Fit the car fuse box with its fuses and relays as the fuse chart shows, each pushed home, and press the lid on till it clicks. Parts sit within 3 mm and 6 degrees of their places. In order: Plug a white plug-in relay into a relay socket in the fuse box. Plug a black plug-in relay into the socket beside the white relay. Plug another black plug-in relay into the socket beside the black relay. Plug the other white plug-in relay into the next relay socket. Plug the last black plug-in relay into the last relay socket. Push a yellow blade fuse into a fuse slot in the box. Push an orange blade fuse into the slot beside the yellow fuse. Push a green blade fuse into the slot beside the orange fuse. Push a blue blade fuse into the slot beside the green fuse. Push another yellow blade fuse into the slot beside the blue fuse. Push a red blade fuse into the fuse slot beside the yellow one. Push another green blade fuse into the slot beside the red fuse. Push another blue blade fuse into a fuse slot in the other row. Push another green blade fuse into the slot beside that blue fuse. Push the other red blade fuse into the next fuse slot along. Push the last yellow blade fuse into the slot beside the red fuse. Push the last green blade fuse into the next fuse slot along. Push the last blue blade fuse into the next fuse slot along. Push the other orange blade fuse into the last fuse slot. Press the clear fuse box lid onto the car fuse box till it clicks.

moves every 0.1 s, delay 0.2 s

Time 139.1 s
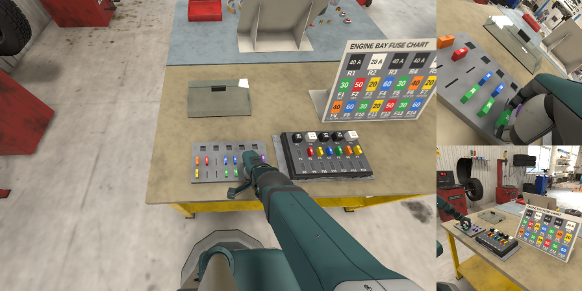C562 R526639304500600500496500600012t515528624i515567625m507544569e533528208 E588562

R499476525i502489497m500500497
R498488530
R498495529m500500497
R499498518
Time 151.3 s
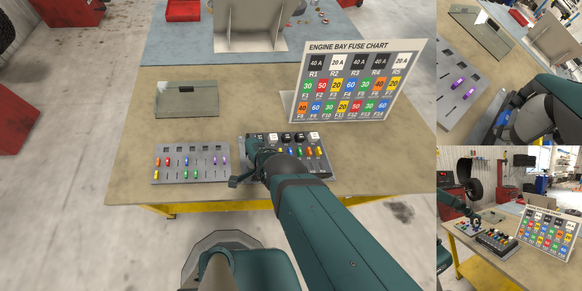C562 R526625306500600499496501600013t515528624i516567625m506545562e537527202 E588562

B568500500
B564500499
B559500499
B553500500
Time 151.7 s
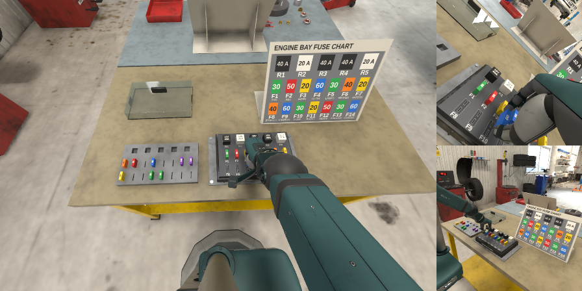C562 R526625306500600499496501600013t515528624i516567625m506545562e533527202 E588562

B545500500
B537500500
B529500500
B519500500
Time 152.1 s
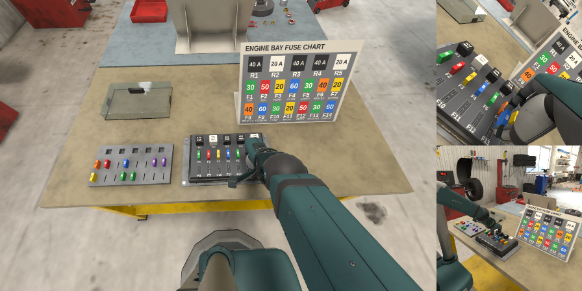C562 R526625306500600499496501600013t515528624i516567625m506545562e533527202 E588562

B509500500
hold
hold
hold
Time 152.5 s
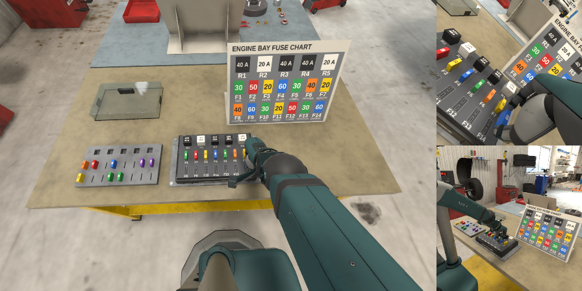C562 R526625306500600499496501600013t515528624i516567625m506545562e533527202 E588562

R500507500
R500515501t502516496i502484496
R500517501501500500500t502518495i502483495
R500514500
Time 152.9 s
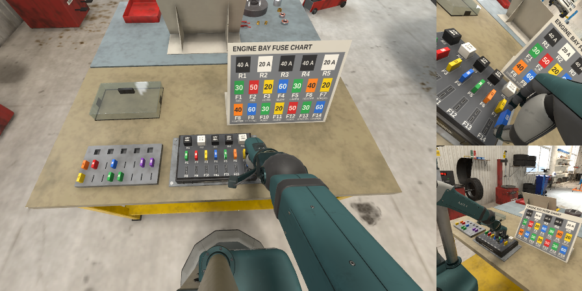C562 R526628307500600500496501600013t515528624i516567625m506545562e533527204 E588562

R500507499
hold
hold
hold
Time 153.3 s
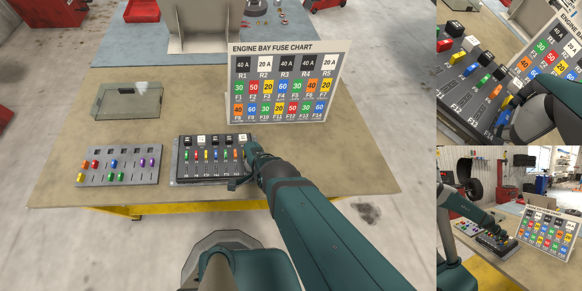C562 R526632307500600500496500600013t516528624i516566625m506545562e533528206 E588562

hold
R500501500
R500505500
R500508500
hold
R500502499
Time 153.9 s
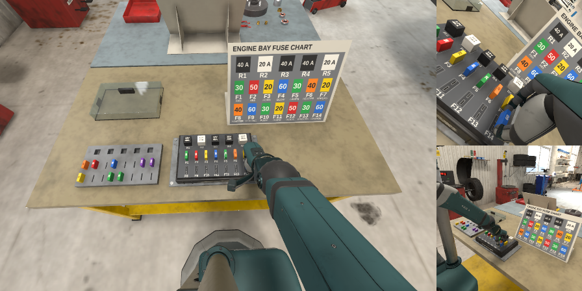C562 R526633307500600500496500600013t516528624i516566625m506545562e533528207 E588562

hold
hold
R500506500t502519494i503481494
R500511500t502521493i503479493
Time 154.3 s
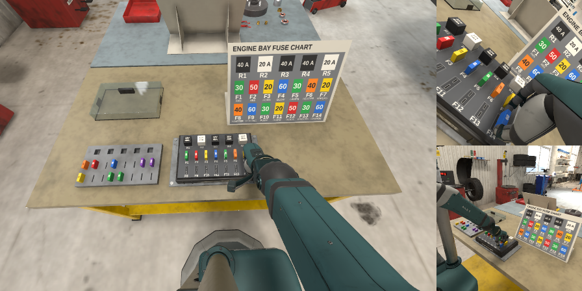C562 R526634307500600500496500600013t516528624i516566625m506545562e533528207 E588562

R500512500
R500511499
hold
hold
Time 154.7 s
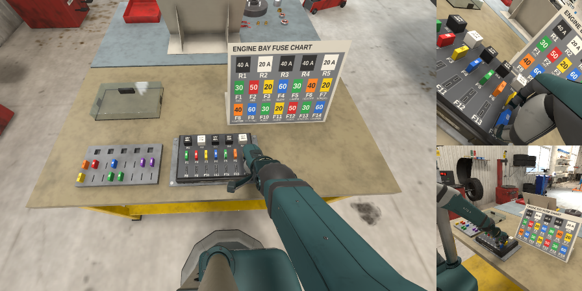C562 R526636307500600501496499600013t515528624i516565625m506545562e533528210 E588562

R500504499t502516496i502485496
R501502498t501506499i501495499
R501501498t500499500i500501500
R500499498t500497500i500503500
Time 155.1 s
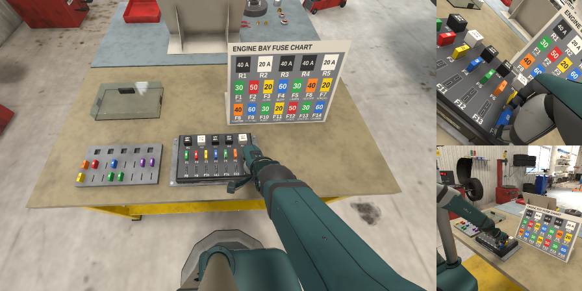C562 R526636306500600501496499600013t516528624i516567625m506545562e533528209 E588562

R500489499t500496500
R500480499
R500478496
R499484494t500499500m500499502
